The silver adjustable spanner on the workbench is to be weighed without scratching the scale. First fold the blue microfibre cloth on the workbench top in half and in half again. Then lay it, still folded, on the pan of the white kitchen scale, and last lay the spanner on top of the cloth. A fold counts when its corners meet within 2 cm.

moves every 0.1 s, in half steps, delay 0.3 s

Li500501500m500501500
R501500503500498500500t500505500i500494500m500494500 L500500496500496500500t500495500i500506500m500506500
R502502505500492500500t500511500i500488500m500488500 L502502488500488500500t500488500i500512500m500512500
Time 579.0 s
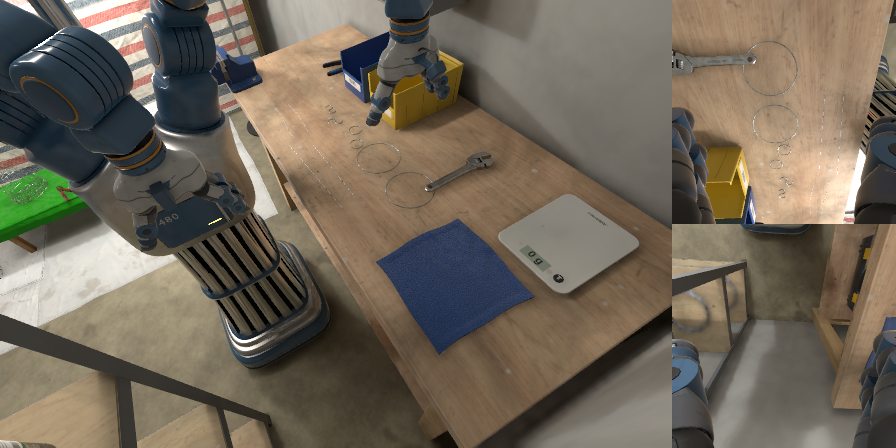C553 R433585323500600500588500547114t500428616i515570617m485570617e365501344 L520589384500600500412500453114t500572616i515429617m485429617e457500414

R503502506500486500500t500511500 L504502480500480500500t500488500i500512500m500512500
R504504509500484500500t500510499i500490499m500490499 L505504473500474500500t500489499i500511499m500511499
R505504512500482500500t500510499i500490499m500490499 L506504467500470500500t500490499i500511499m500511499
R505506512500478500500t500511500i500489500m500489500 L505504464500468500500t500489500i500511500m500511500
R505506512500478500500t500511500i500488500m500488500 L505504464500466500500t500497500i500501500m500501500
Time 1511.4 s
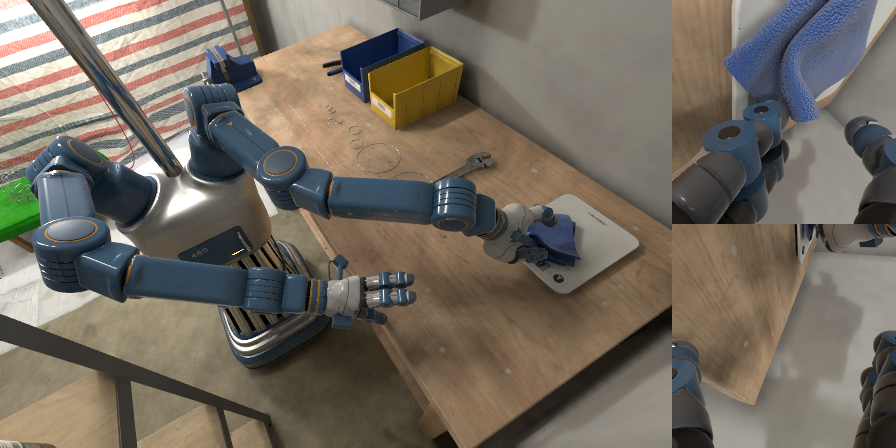C553 R504638306595532496532405499114t500429616i515571617m485570617e380595318 L575642334577564498552440561038t500554616i515494619m485493619e461607361

L508500511
hold
hold
hold
L499498502495496502500
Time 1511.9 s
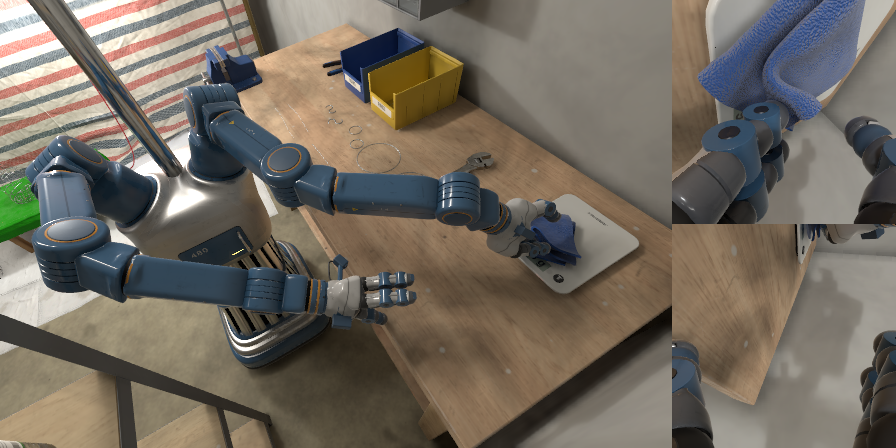C553 R504638306595532496532405499114t500429616i515571617m485570617e380595318 L577642337577564498552440561038t500554616i515494619m485493619e462607362

L501498503487490502500
L503498504484486501500
L501498503481484501500
L501498503479484500500
L500496504477482501500
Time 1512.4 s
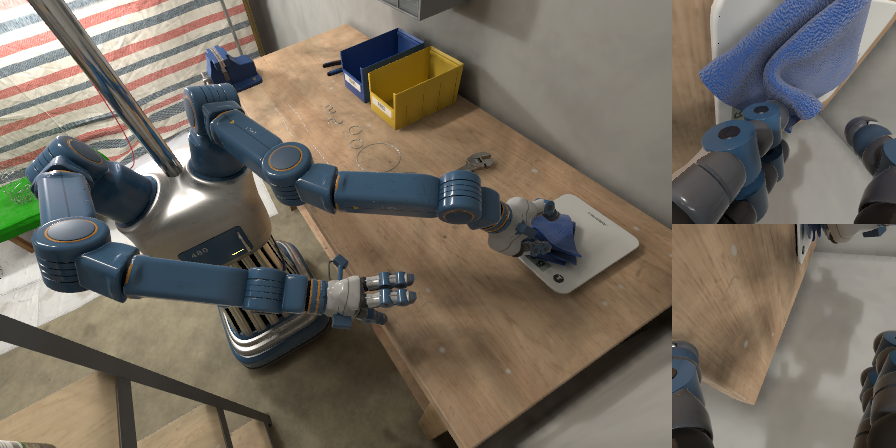C553 R504638306595532496532405499114t500429616i515571617m485570617e380595318 L578642337576565498548445569038t500554616i515494619m485493619e463607363

L500498504475480500500
L502498505475478500500
L500498504475478500500
L500496504475478500500
L501498503475478500500
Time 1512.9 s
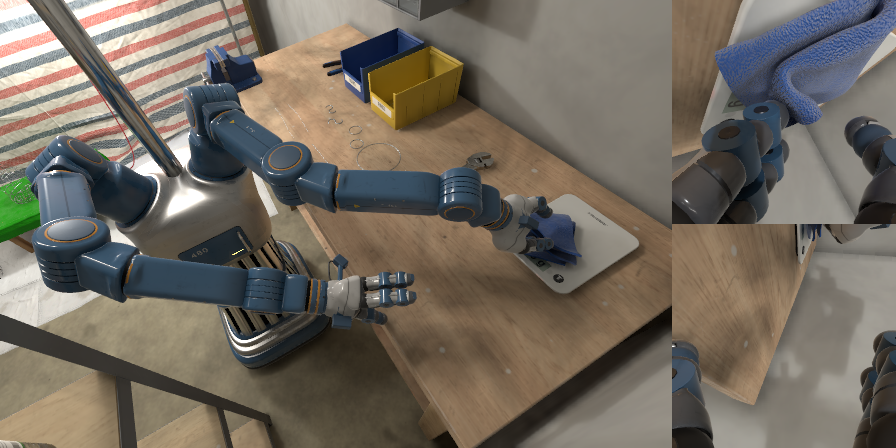C553 R504638306595532496532405499114t500429616i515571617m485570617e380595318 L578641338576565497534463586038t500554616i515494619m485493619e463607363

L500500504477480501500
L500500504478482502500
L501498503479484500500
L500498504484486501500
L498500504487488500500
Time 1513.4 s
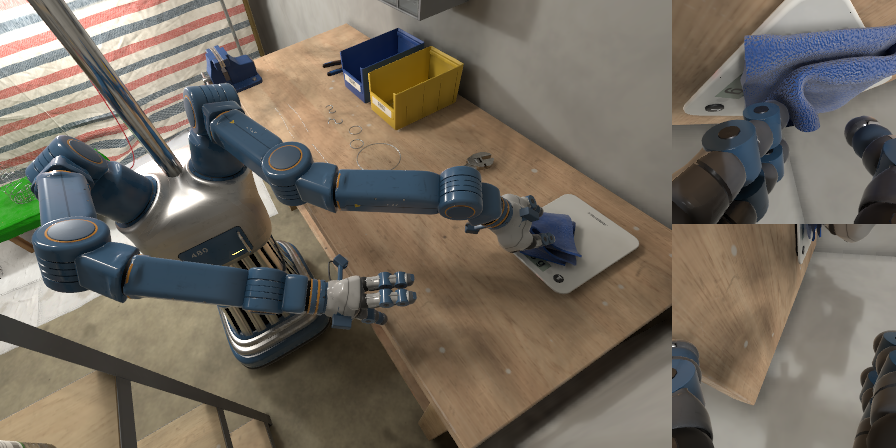C553 R504638306595532496532405499114t500429616i515571617m485570617e380595318 L578641339576565498516484597038t500554616i515494619m485493619e463607363

hold
L500498500497498501500
hold
hold
hold
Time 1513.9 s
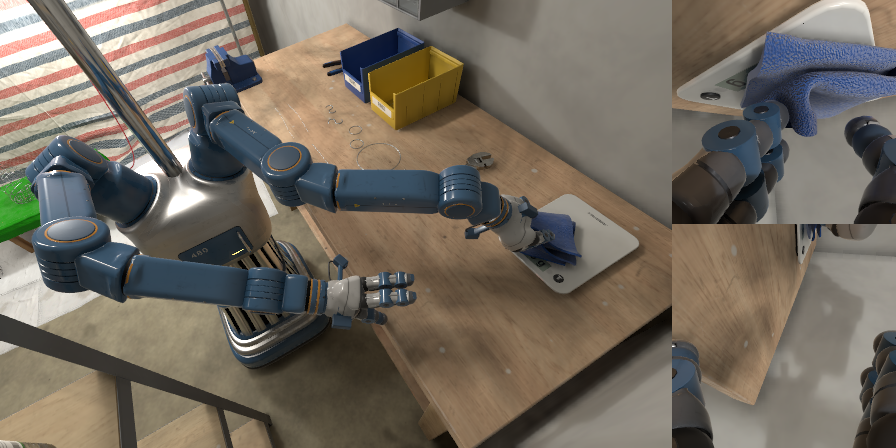C553 R504638306595532496532405499114t500429616i515571617m485570617e380595318 L578641339576565498508494600038t500554616i515494619m485493619e463607363

L497502501498500499500
L497504501496498498500
L499504502496496500500
L499504502496496500500
hold
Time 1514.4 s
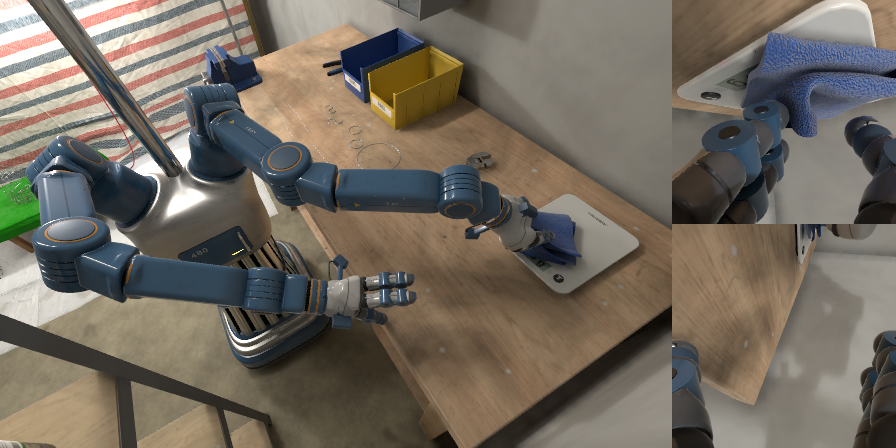C553 R504638306595532496532405499114t500429616i515571617m485570617e380595318 L578642339576564497507496600038t500554616i515494619m485493619e462607362

L500502500498498499500
L500500500
hold
L499498502
Lt500490500
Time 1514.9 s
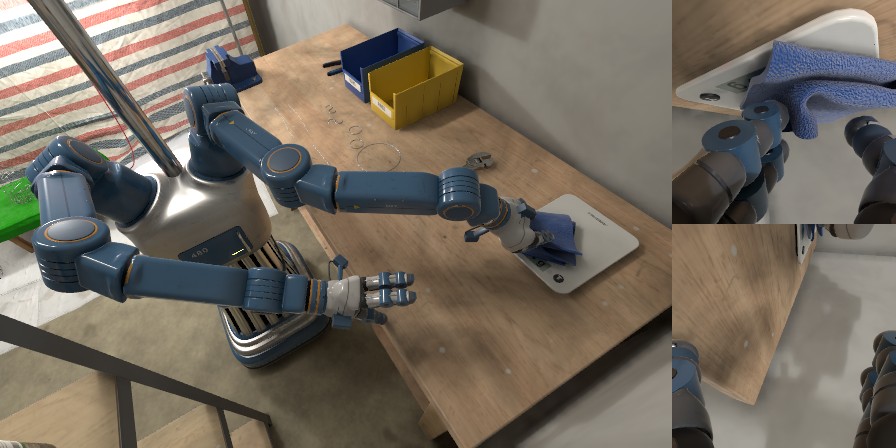C553 R504638306595532496532405499114t500429616i515571617m485570617e380595318 L578643339577564498505498600038t500554616i515494619m485493619e462607362

Lt500487501
hold
Lt500489501
Lt500489500
Lt500489500
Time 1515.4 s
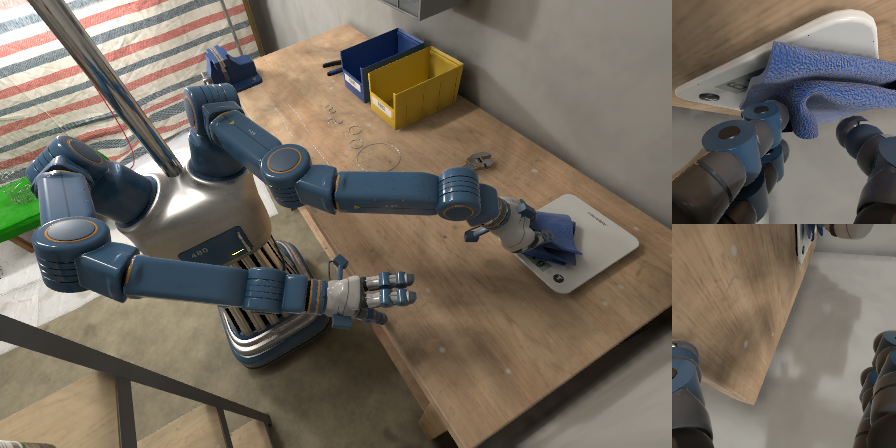C553 R504638306595532496532405499114t500429616i515571617m485570617e380595318 L578642339577564498505498600028t500544617i515494619m485493619e462607362

Lt500489500
Lt500489499
Lt500491499
hold
hold
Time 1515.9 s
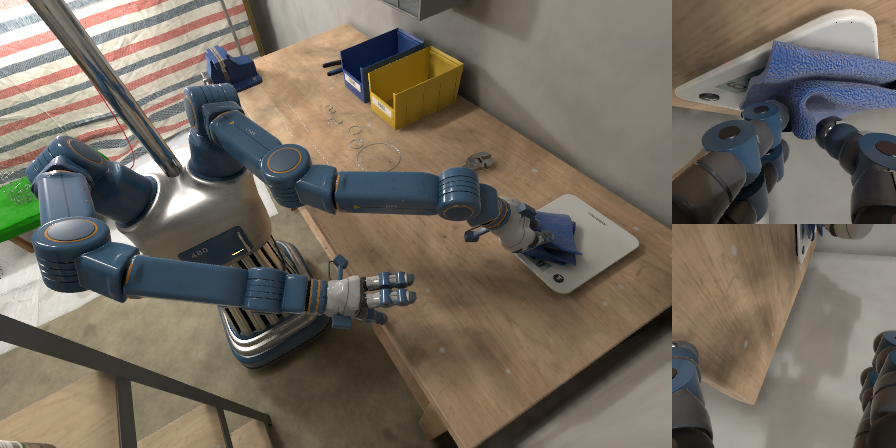C553 R504638306595532496532405499114t500429616i515571617m485570617e380595318 L578642339577564498505498600014t500530617i515494619m485493619e462607362

hold
Lt500494501
Lt500494501
Lt500493500
Lt500491498
Lt500490497
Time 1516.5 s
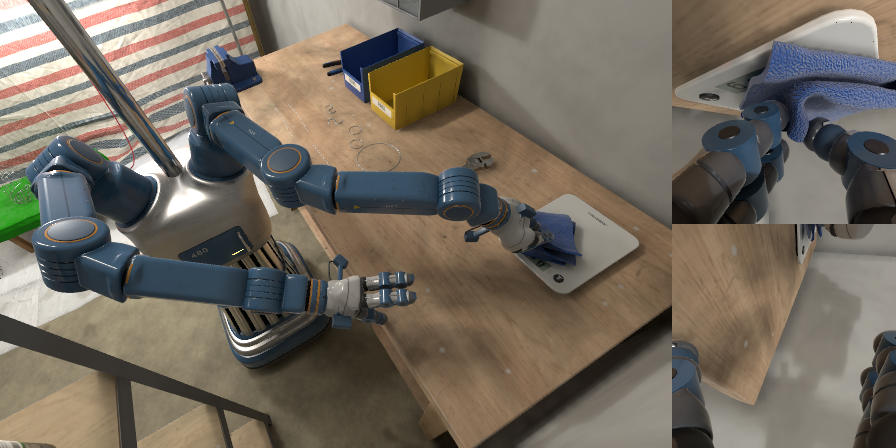C553 R504638306595532496532405499114t500429616i515571617m485570617e380595318 L578642339577564498505498600006t500522617i515494619m485493619e462607362

Lt500490496
Lt500491496
hold
hold
hold
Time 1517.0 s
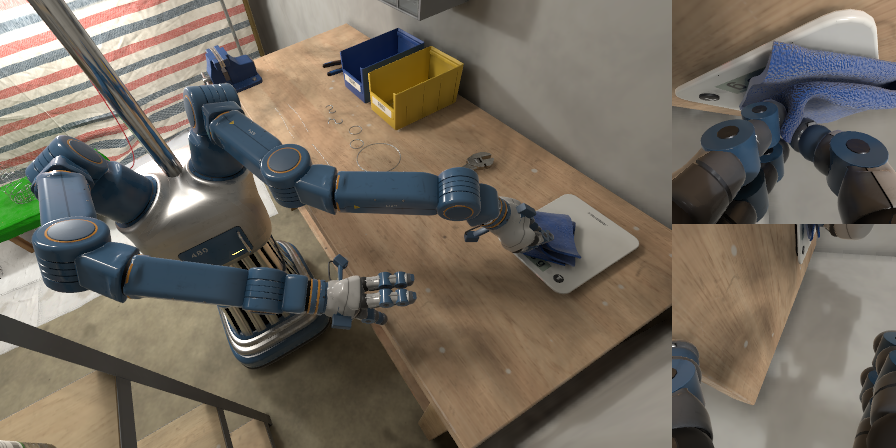C553 R504638306595532496532405499114t500429616i515571617m485570617e380595318 L578642339577564498505498600000t500513615i516492620m485493619e462607362

L499496502502502501500
L499494502504504500500
L498492504506506501500
L498492504509508500500
L498490504510508498500
L498490504510508498500
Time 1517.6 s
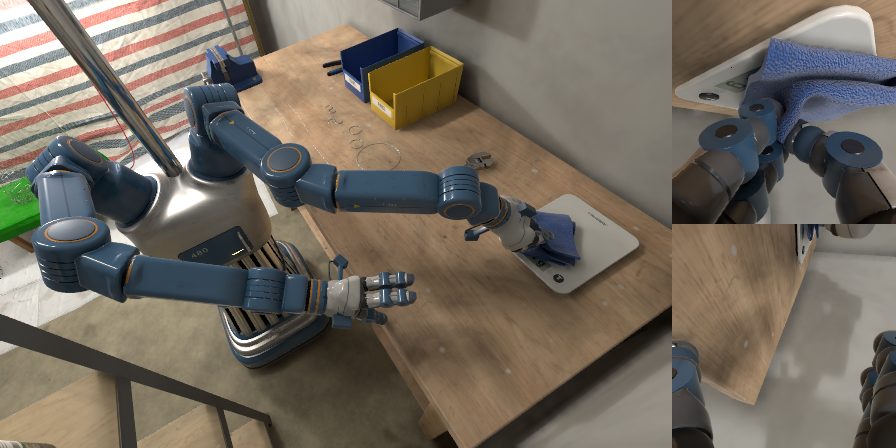C553 R504638306595532496532405499114t500429616i515571617m485570617e380595318 L578642339576564497507496600000t500510614i516491620m485493619e462607362

L495488504511510501500
L495488504511510501500
L498490504510508498500
L500492504509506500500
L498492504507506499500
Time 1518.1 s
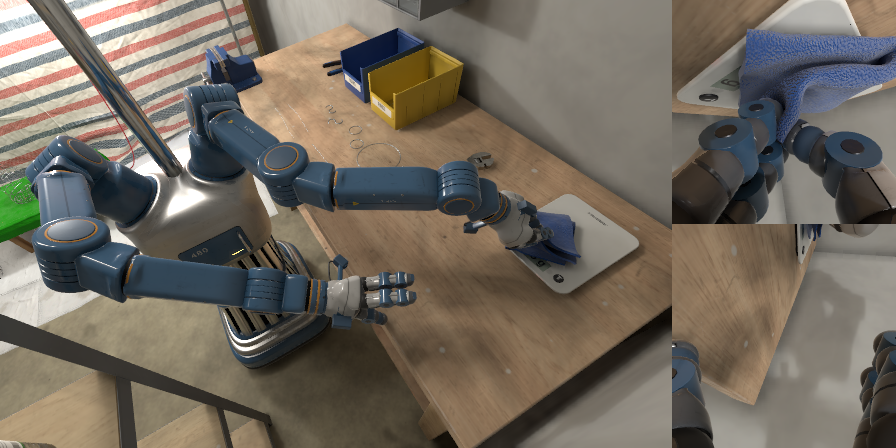C553 R504638306595532496532405499114t500429616i515571617m485570617e380595318 L577639340576565497515487598000t500510614i516490620m485493619e461605361

L498494504505504498500
L497496501504502500500
L500498500502502501500
hold
hold
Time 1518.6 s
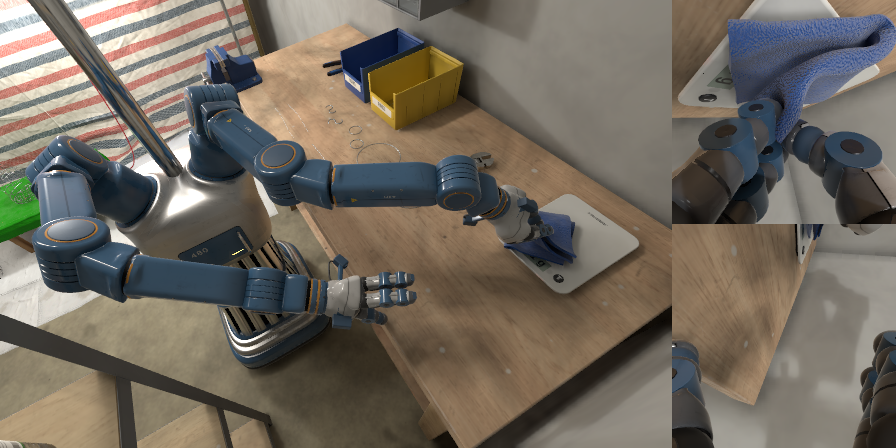C553 R504638306595532496532405499114t500429616i515571617m485570617e380595318 L577638341576564498520480596000t500510614i516490620m485493619e460604361

L496498503
L494500503503500499500
L494500503503502499500
L494498503504504500500
L493498505504504500500
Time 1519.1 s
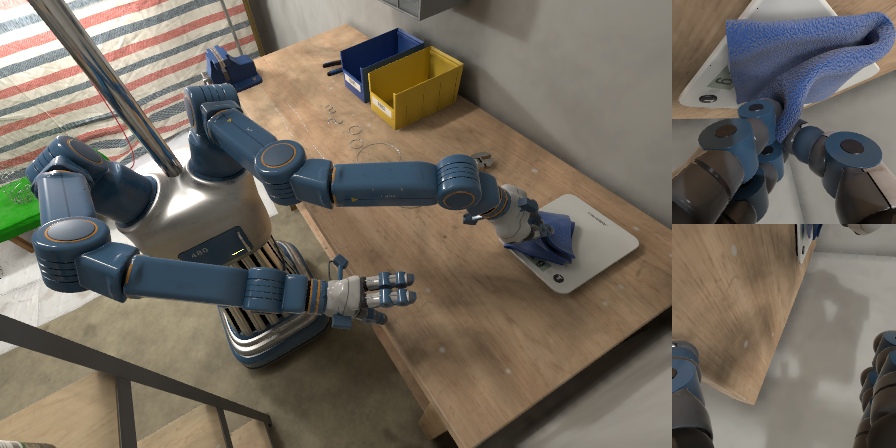C553 R504638306595532496532405499114t500429616i515571617m485570617e380595318 L577637341576565497521479596000t500510614i516490620m485493619e460604360

L490498506505504498500
L491498504505504498500
L491500504504504500500
L495500506504502500500
L495498504503502499500
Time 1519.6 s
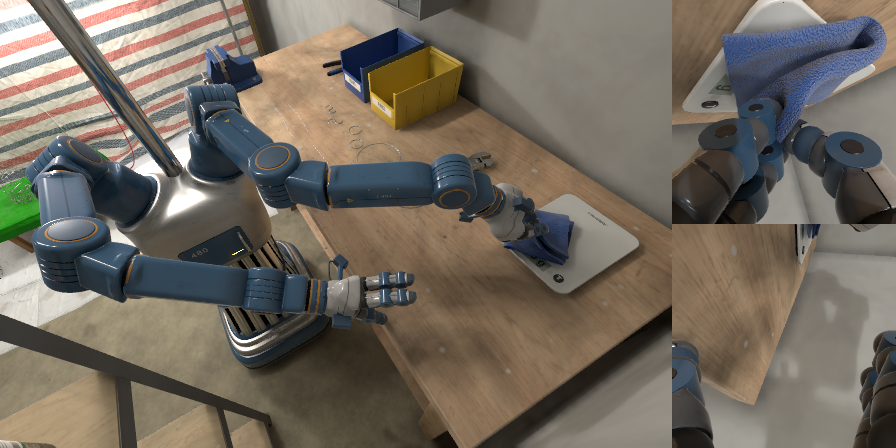C553 R504638306595532496532405499114t500429616i515571617m485570617e380595318 L575637342577564498524475594000t500510614i516490620m485493619e457603358

L497498501502502501500
L497498501
hold
hold
hold
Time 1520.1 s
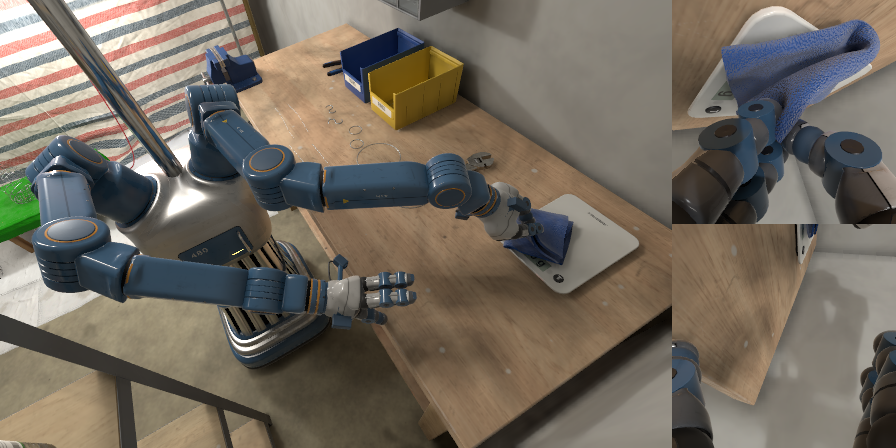C553 R504638306595532496532405499114t500429616i515571617m485570617e380595318 L574637343576565498526472592000t500510614i516490620m485493619e456602357

L500500500503502499500
L498502499507506499500
L497504501510508498500e497512496
L496504500512510499500
L496504500513512500500
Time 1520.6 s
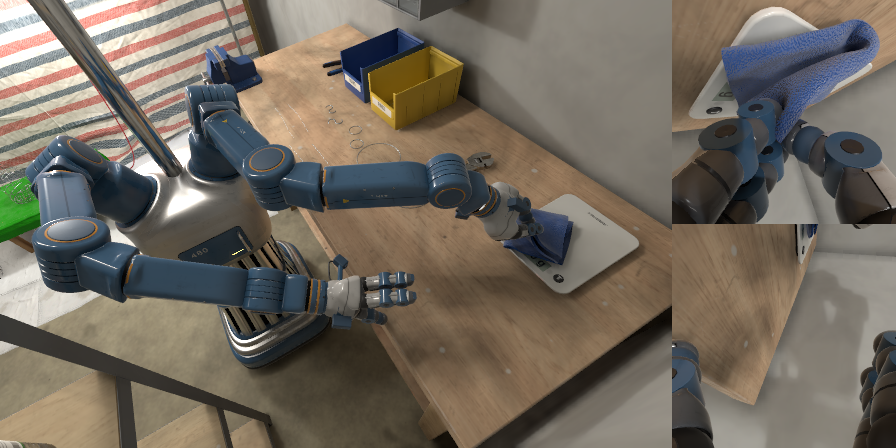C553 R504638306595532496532405499114t500429616i515571617m485570617e380595318 L573638343576564498528470591000t500510614i516490620m485493619e456603357

L496506500513512500500
L496506500514512499500
L496506500516512499500
L496506500516514499500
L496504500516514499500
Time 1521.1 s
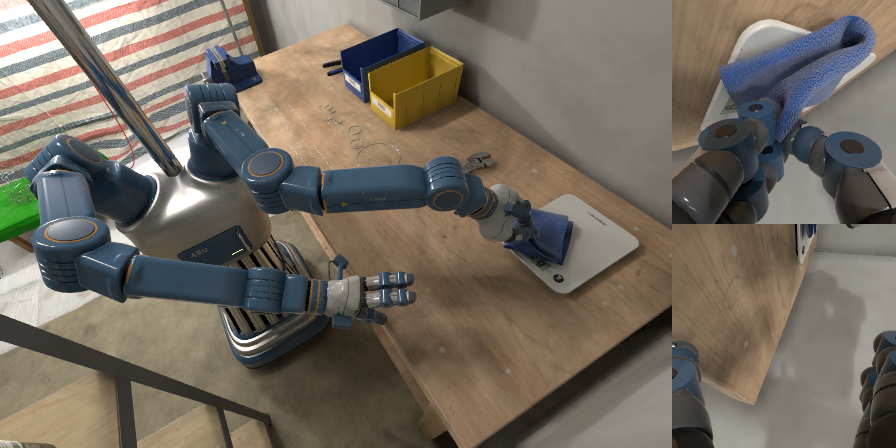C553 R504638306595532496532405499114t500429616i515571617m485570617e380595318 L572639343577564498537459583000t500510614i516490621m485493619e454604356

L496504500514512499500
L496506500513512500500
L496506500513512500500
L496504500512510499500
L496504500510508498500
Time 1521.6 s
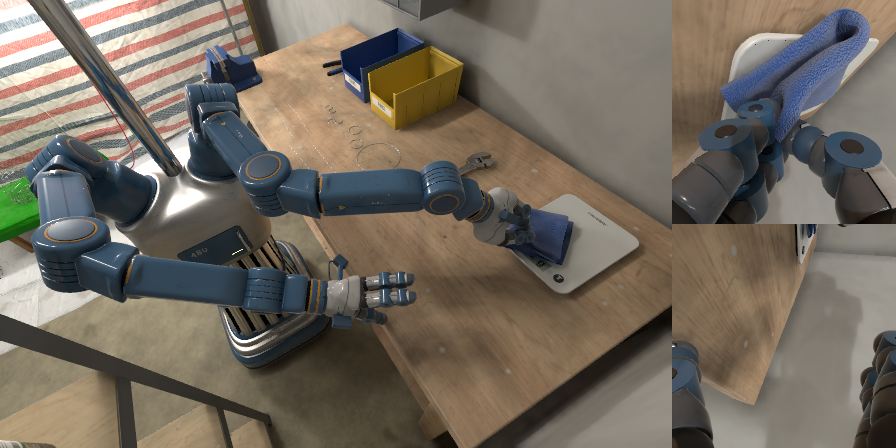C553 R504638306595532496532405499114t500429616i515571617m485570617e380595318 L571641342576564498547448571000t500509614i516490621m485493619e453605356

L497504501509506500500
L499502502504504500500
hold
hold
L498498499
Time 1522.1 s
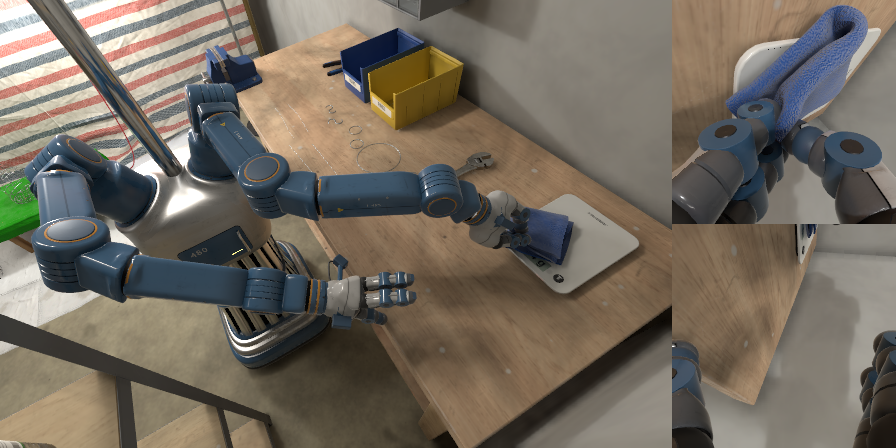C553 R504638306595532496532405499114t500429616i515571617m485570617e380595318 L571642342577564498551442563000t500509614i516490621m485493619e453605355

hold
L500496500
L501494498
L500494496
L500496496
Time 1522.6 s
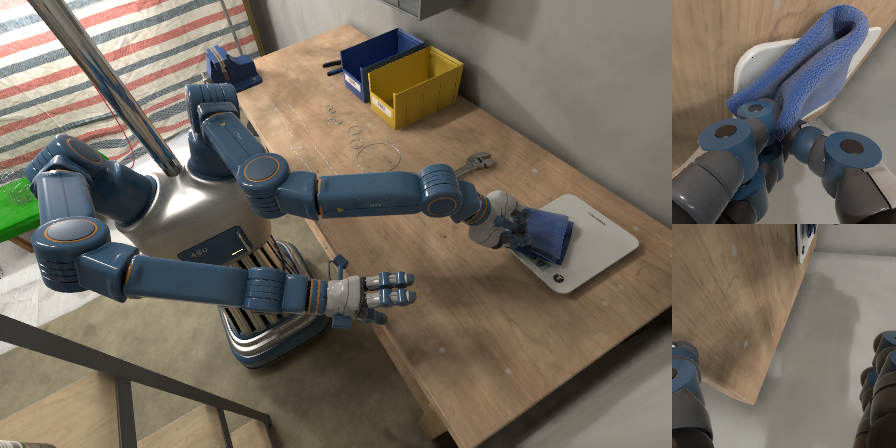C553 R504638306595532496532405499114t500429616i515571617m485570617e380595318 L571642342577564497551442563000t500509614i516490621m485493619e452605355

hold
hold
Lt500505502
Lt500506500
Lt500506500
Lt500506500
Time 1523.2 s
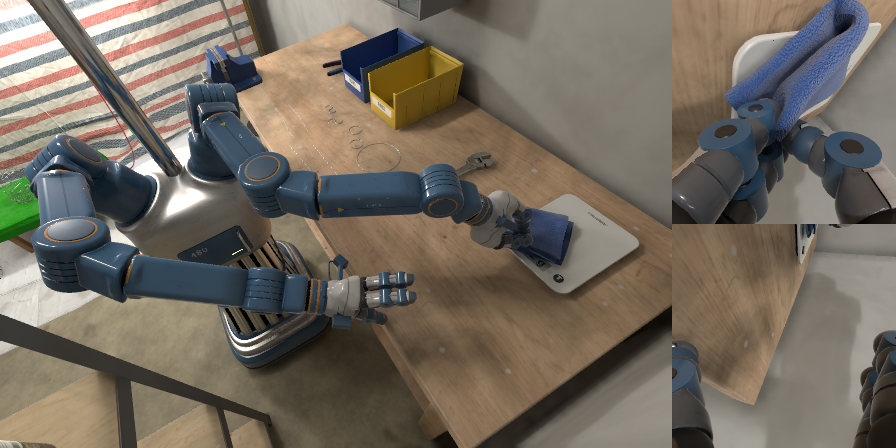C553 R504638306595532496532405499114t500429616i515571617m485570617e380595318 L571641341577564498551442563000t500510614i516490621m485493619e453605355

Lt500506500
Lt500507500
Lt500508501
Lt500509501
Lt500510502
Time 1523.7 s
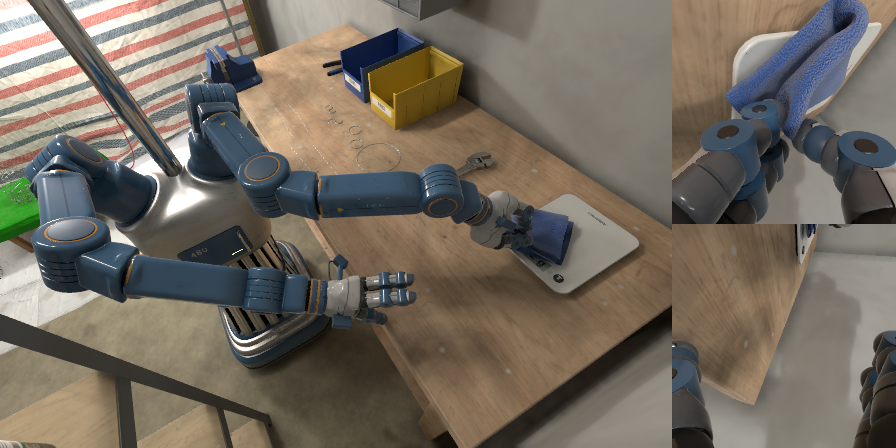C553 R504638306595532496532405499114t500429616i515571617m485570617e380595318 L571641341577564497551442563003t500519614i516493619m485493619e453605355

Lt500510501
Lt500511501
Lt500510500
Lt500511500
L496498498t500511500
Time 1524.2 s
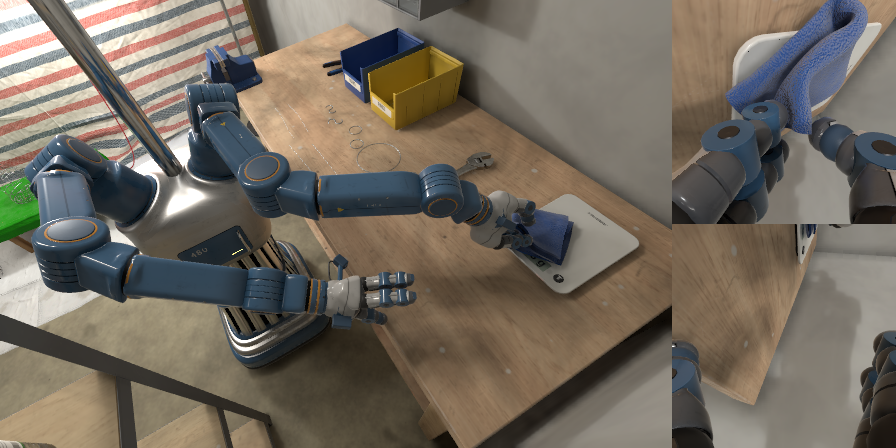C553 R504638306595532496532405499114t500429616i515571617m485570617e380595318 L571641341577564497551442563016t500531616i515493619m485493619e453605355

L496500495
L495500493
L494500490
L493500487
L493498487
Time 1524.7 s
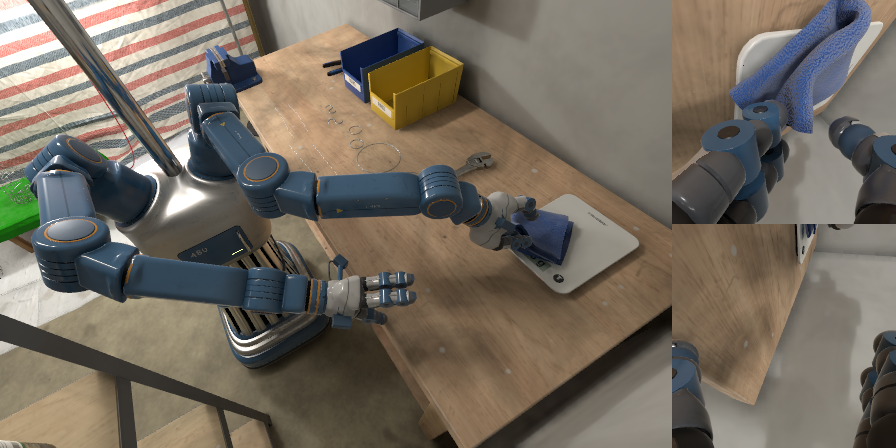C553 R504638306595532496532405499114t500429616i515571617m485570617e380595318 L570642340577564498551442563028t500544616i515493619m485493619e452605355

L495498488
L494500490
L494500490
L492500489
L490502488
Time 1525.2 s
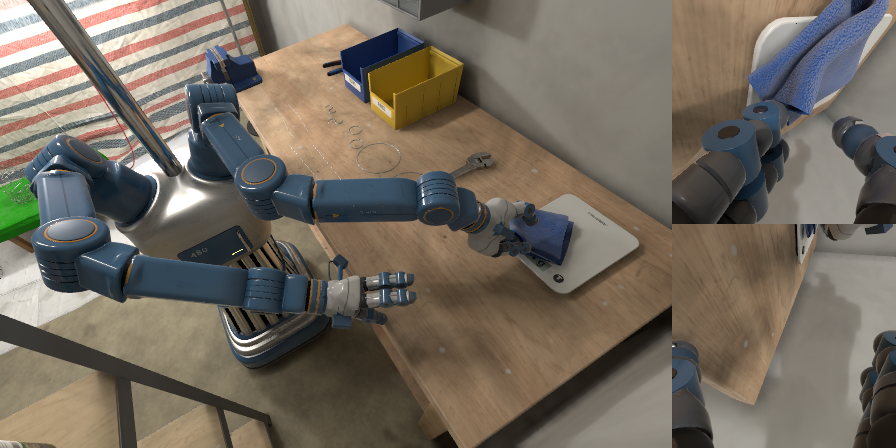C553 R504638306595532496532405499114t500429616i515571617m485570617e380595318 L568642337577564497551442563029t500545616i515493619m485493619e451606354

L490502488
L490500485
L486500484
L486500484
L485500485
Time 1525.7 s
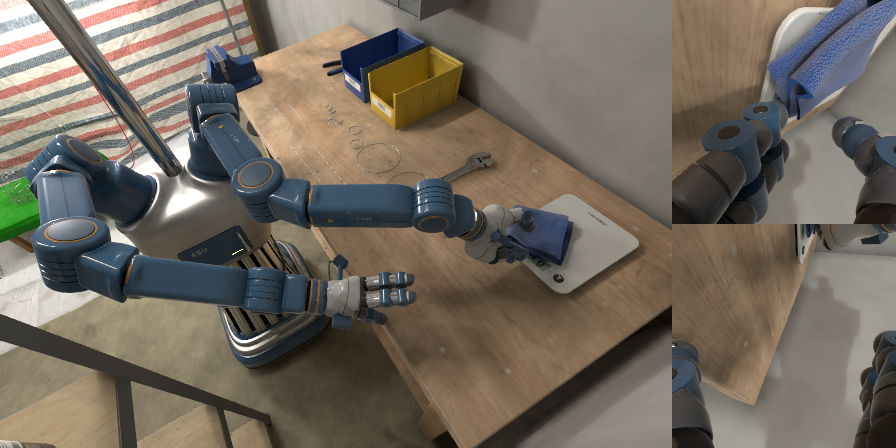C553 R504638306595532496532405499114t500429616i515571617m485570617e380595318 L566642333577564497551442563029t500545616i515493619m485493619e449607353

L489498490
hold
hold
L499496502
L494480503
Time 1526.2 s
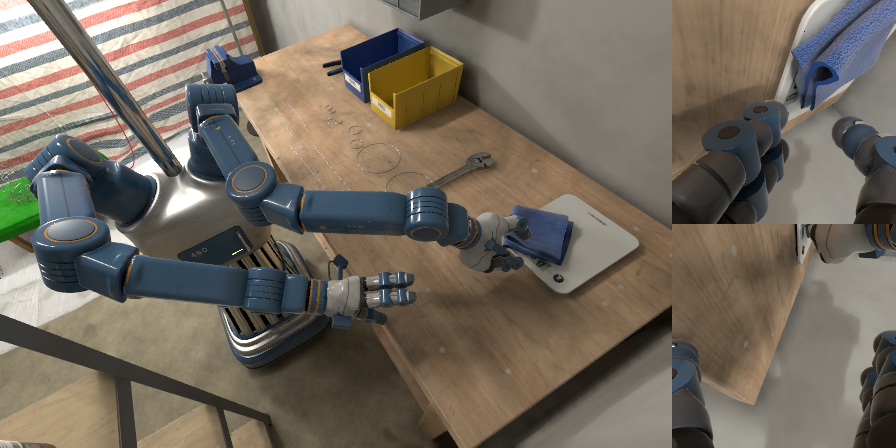C553 R504638306595532496532405499114t500429616i515571617m485570617e380595318 L563642330577564498551442563029t500545616i515493619m485493619e447607352

L487460502
L484444505
L483438507
L485440508
L486452504
L492472503
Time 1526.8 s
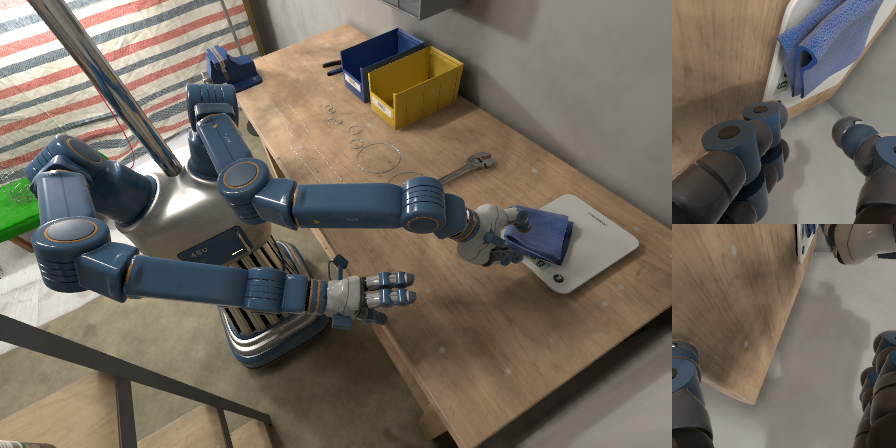C553 R504638306595532496532405499114t500429616i515571617m485570617e380595318 L561633331577564497551442563029t500545616i515493619m485493619e443600350

hold
hold
hold
Lt500504500i500495502m500495502
hold
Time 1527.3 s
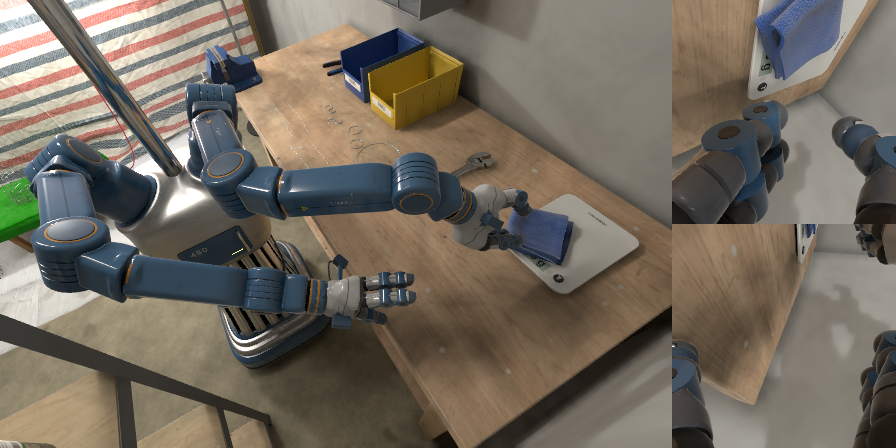C553 R504638306595532496532405499114t500429616i515571617m485570617e380595318 L558625331577564497551442563029t500545616i515493619m485493619e442597350

Li500495502m500495502
Li500495502m500495502
Li500495502m500495502
Li500495502m500495502
Li500495502m500495502
Li500495502m500495502
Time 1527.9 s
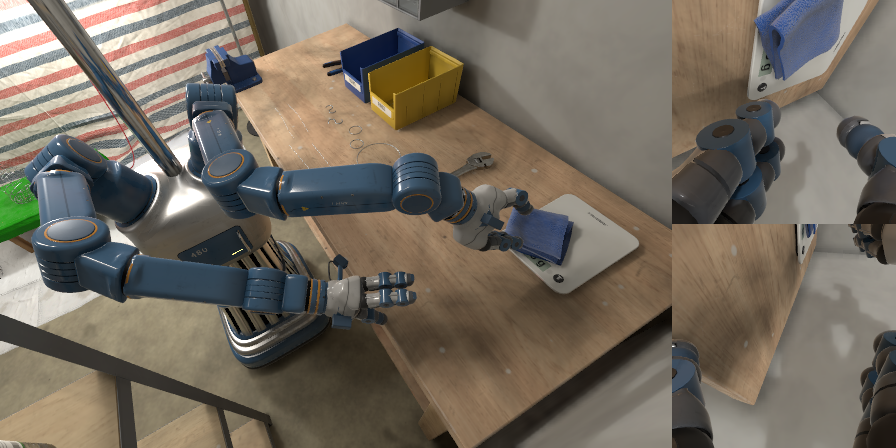C553 R504638306595532496532405499114t500429616i515571617m485570617e380595318 L558625331577564497551442563038t500549616i515487622m485488621e442597350

Li500495501m500495501
Li500494501m500495501
Lm500494501
Li500494501
L501498503i500494501m500494501
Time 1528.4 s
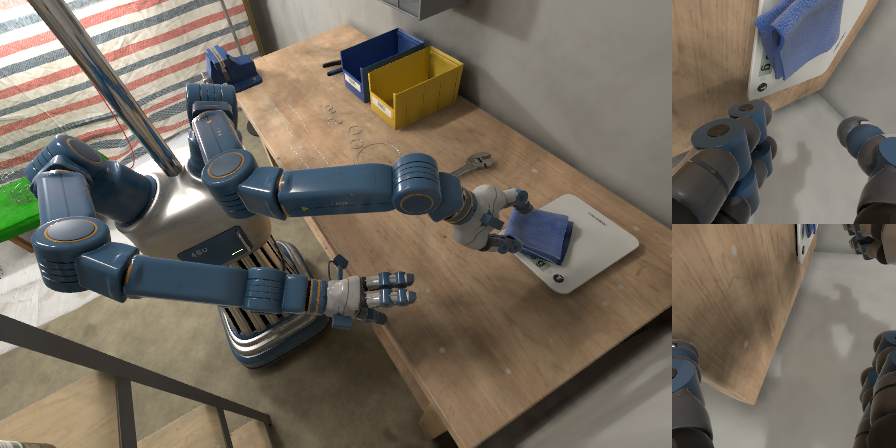C553 R504638306595532496532405499114t500429616i515571617m485570617e380595318 L558625331577564497551442563044t500549616i515481623m485483623e442597350

L505494503506502497500i500493501m500493501e506512501
L512488507512504490500i500492501m500492501
L519484510517506484500i500492501m500492501
L525480513521506482500i500492501m500491501
L527480514525508479500i500492501m500491501
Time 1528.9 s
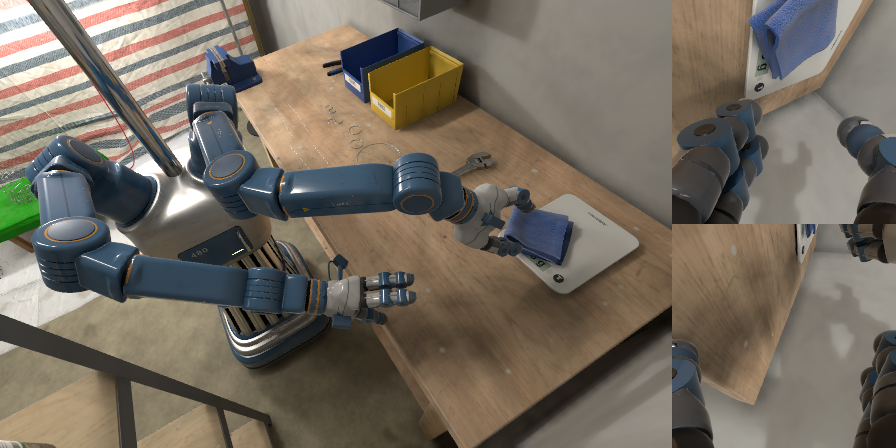C553 R504638306595532496532405499114t500429616i515571617m485570617e380595318 L560624332579562499550437560052t500549616i515473624m485475624e442599350

L528480515527508478500i500492500m500491500
L528478515527508478500i500493500m500491500
L529478513526508477500i500494500m500491500
L528478515526508477500i500492500m500490500
L528480515526508477500i500493499m500490499
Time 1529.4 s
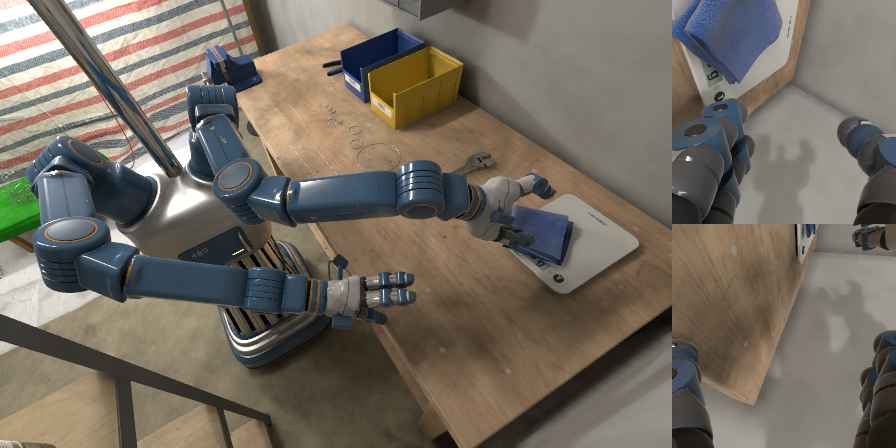C553 R504638306595532496532405499114t500429616i515571617m485570617e380595318 L567619335589545506540417539063t500549616i515463625m485464625e444604351

L528478515526508477500i500494499m500492499
L528480515525508479500i500494499m500492499
L527480514524508481500i500492499m500491499
L524482515521508482500i500491498m500491498
L517486511517506484500i500491498
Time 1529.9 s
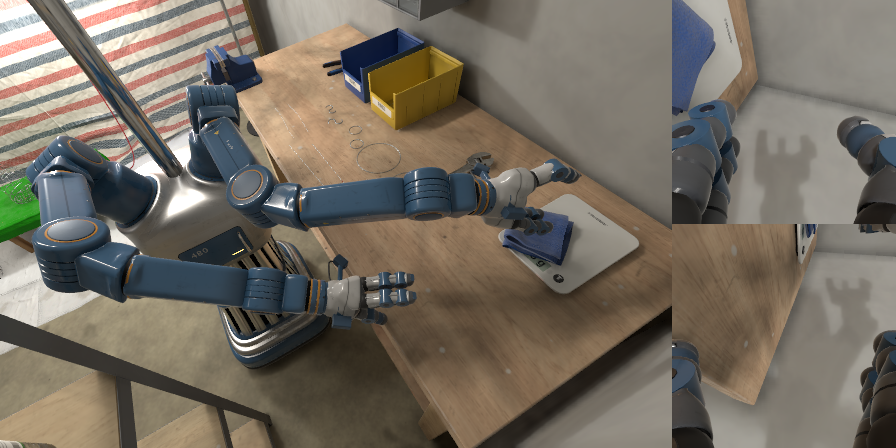C553 R504638306595532496532405499114t500429616i515571617m485570617e380595318 L575613339597524507523404515073t500549616i515455625m485452624e448610353

L511490508512504490500i500491498m500495498
L505494503505502496500i500490498m500493498
Li500490497m500492497
Li500492497m500492497
Li500493497m500492497
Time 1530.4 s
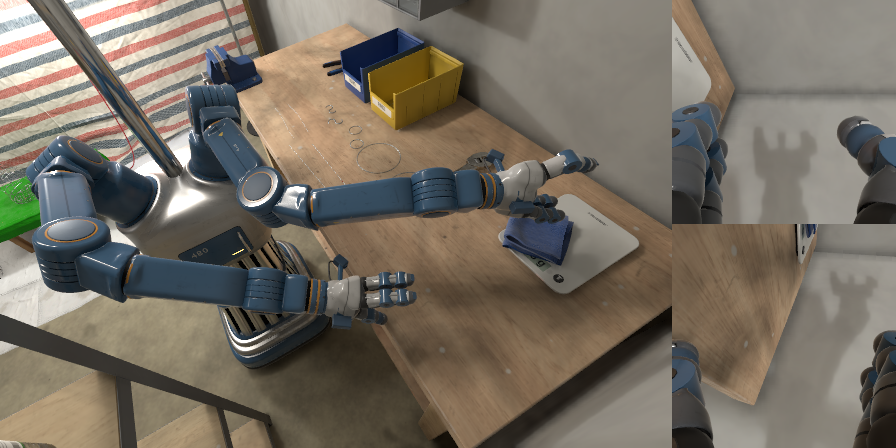C553 R504638306595532496532405499114t500429616i515571617m485570617e380595318 L580610341599513505513401500083t500549616i515443623m485443622e451613354

Li500492497m500491497
Li500491496m500491496e499486497
Li500492496e500474496
L500498500i500493496m500495497e497468496
Li500493496m500494497e499470497
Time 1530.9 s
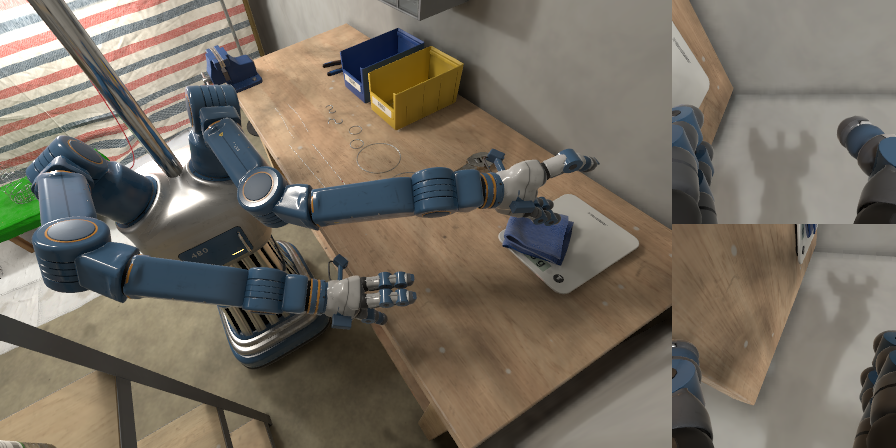C553 R504638306595532496532405499114t500429616i515571617m485570617e380595318 L580610342599512505512401501095t500549616i515432619m485431618e450612354

Lm500495497e497474496
Re500500500 Le498476499
Re498502499 Le500480500
Le499480502
Le502484501
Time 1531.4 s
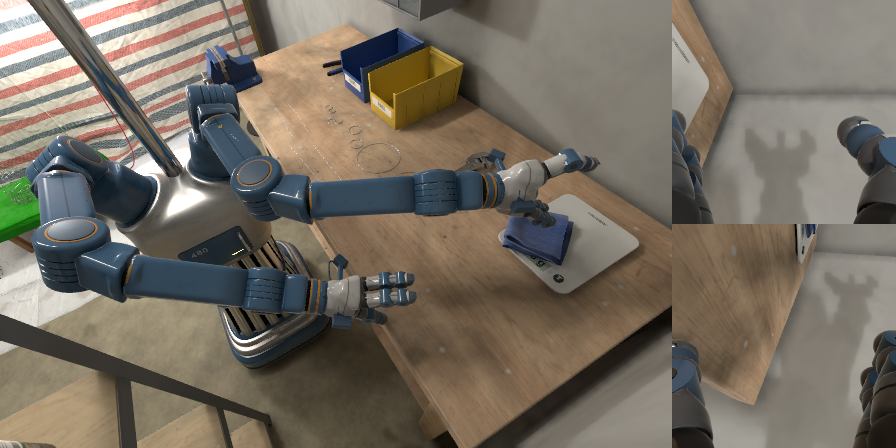C553 R504638306595532496532405499114t500429616i515571617m485570617e380595318 L580610342599512505512401501102t500549616i515424614m485424615e450604354

Le499486502
Le499486502
hold
hold
hold
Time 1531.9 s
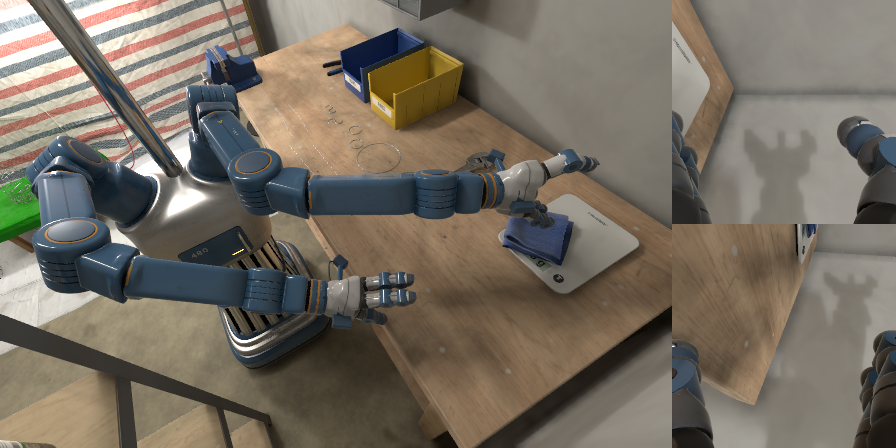C553 R504638306595532496532405499114t500429616i515571617m485570617e380595318 L580610341599512505512401501103t500549616i515423614m485423614e450600354

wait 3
L498500499
L499502497500502500500
L498502495500504500500
L498500495499504502500
L499500493501504503500e500502500
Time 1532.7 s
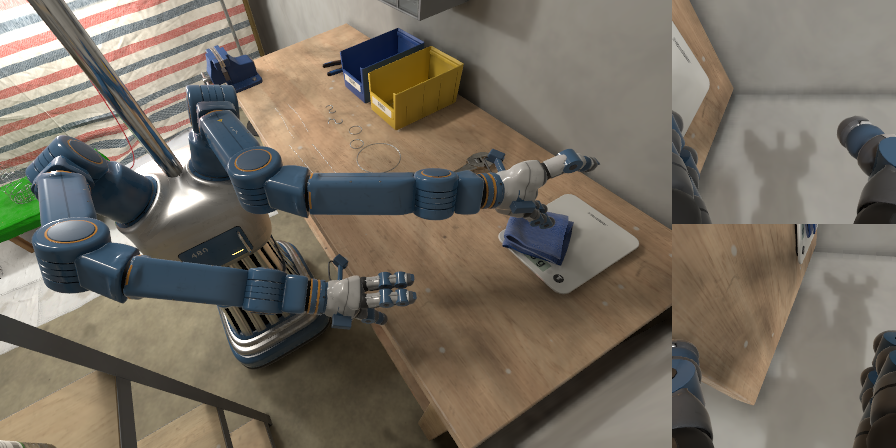C553 R504638306595532496532405499114t500429616i515571617m485570617e380595318 L580610341599513504513401500103t500549616i515423614m485423614e450600354

L500500491501504503500
L500502491500506500500
L500500491498506499500
L498498490498506499500e498502499
L499496488500506500500e500502500
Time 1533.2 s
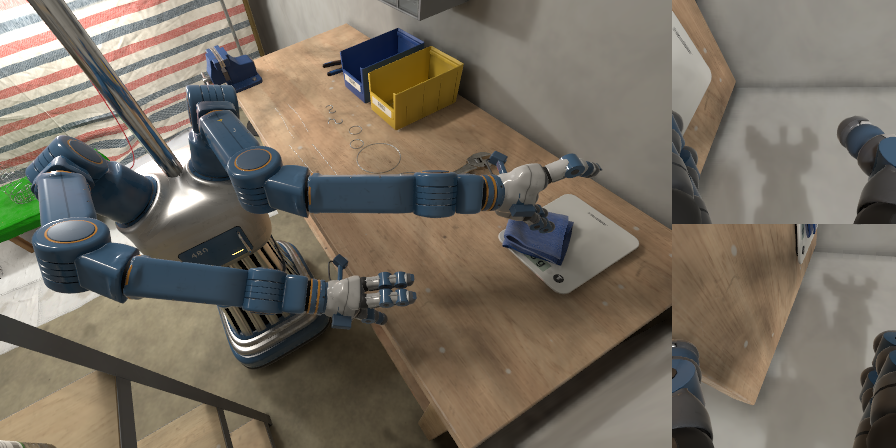C553 R504638306595532496532405499114t500429616i515571617m485570617e380595318 L580611339599514500514401500103t500549616i515423614m485423614e450599354

L501496489500506500500e502502501
L500494491499506497500e500500500
L498492490498506495500e501500498
L497490492e498498499
Re501500498 L500490496500504496500e500500500
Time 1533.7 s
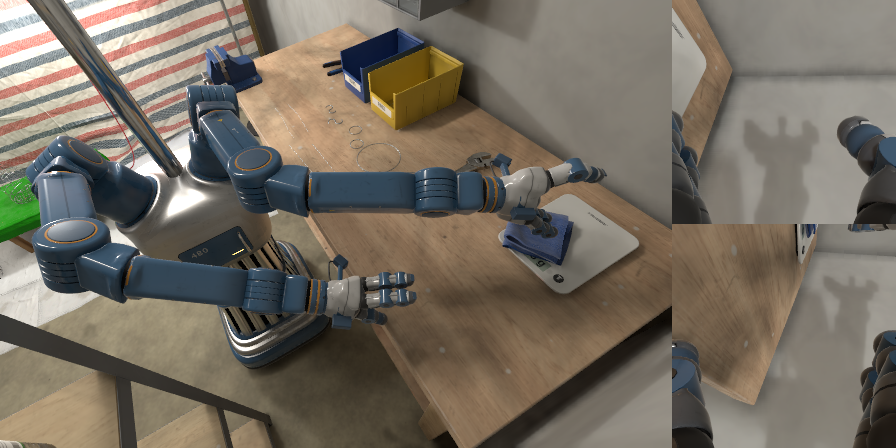C553 R504638306595532496532405499114t500429616i515571617m485570617e380595318 L580610336599513495513401500103t500549616i515423614m485423614e450599354

Re501500498 L502488496499504493500e500502500
Re501500498 L501488498498502495500e500502500
L499486502498500495500
L500488504501498494500
Re499500502 L501490507501496494500e500504500
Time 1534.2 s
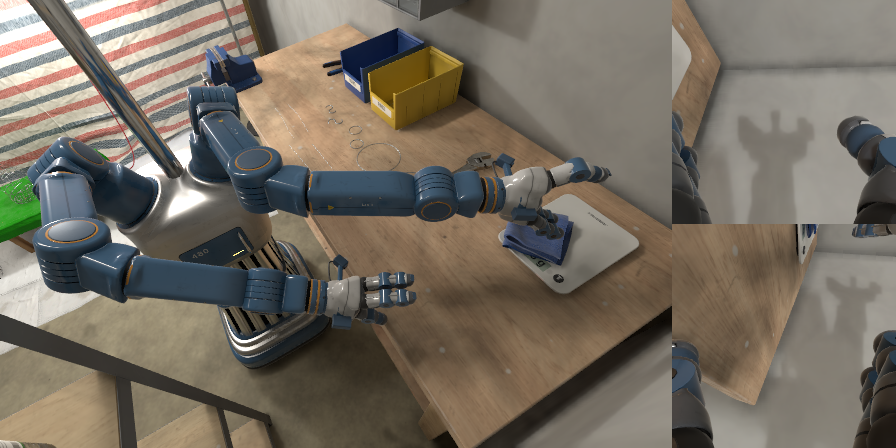C553 R504638306595532496532405499114t500429616i515571617m485570617e380595318 L580607334599508492508400501103t500549616i515423614m485423614e450599354

Re502498496 L502492510500496496500e500494500
L501492512499494497500e506450510
L499498511500492500500e500502500
L499494511500492500500
L500498509502494501500
